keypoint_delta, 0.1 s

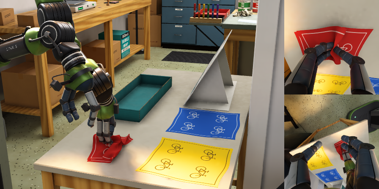R -172 424 1002, 0 100 0, -79 0 61, 50, tips 0 -34 146, 12 33 147, -12 33 147. L -124 590 1205, 0 100 -1, 31 1 95, 0, tips 0 13 144, 12 -2 145, -12 -1 146. Base. Camera 621, 0 34 94, 100 1 0

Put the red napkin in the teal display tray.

R500500500503500497496500503t500499500i500500500m500500500 L499480500t500496499i500503499m500503499 B500500500
